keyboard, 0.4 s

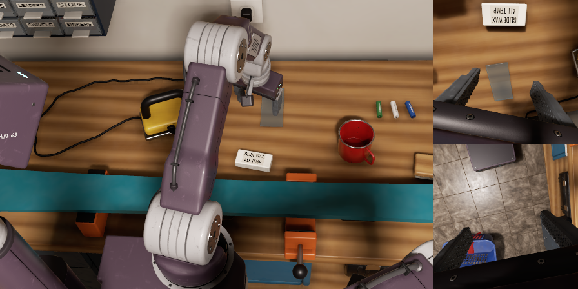R 185 940 257, 0 100 0, 9 0 100, 110. L -16 1117 878, 1 98 22, -89 -9 45, 82. Camera 1266, -9 82 56, 99 11 0

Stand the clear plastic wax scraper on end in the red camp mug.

L> d19 f67 w25 i3 q15 l5
